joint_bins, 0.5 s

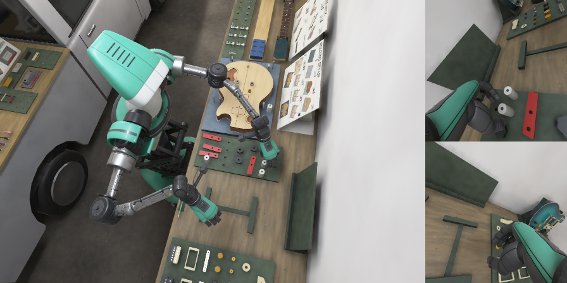R joints 114 92 -85 119 71 -86 51, 454 -416 206, 0 0 -100, 91 -42 -1, 28, tips 15 25 124, 21 68 125, 4 69 125, -12 69 122, -27 71 109. L joints 93 5 -83 54 84 -55 -2, 637 -98 74, 0 0 -100, -64 77 0, 40, tips 15 -19 124, 24 -74 125, 7 -75 125, -10 -40 66, -21 -39 59. Torso joints 233. Base. Camera 590 -599 1303, -17 40 -90, 97 22 -8

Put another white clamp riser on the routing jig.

128 128 128 128 128 128 128 75 128 128 128 128 128 128 128 128 128 128 128 128 128 128 128 120 124 127 122 124 135 125 107 128 128 128 128 128 128 128 128 128 128 128 128 128 128 128 128 128 128 128
